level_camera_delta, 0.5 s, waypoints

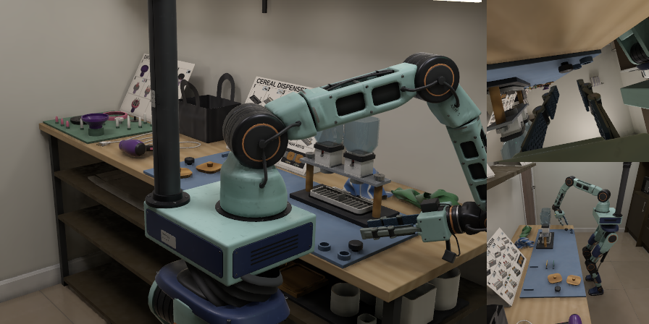R 315 593 1351, -83 32 46, -48 2 -88, 43. Base. Camera 669, 0 30 95, 100 -1 0

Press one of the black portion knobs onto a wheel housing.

R496518501500501504500 B500500500
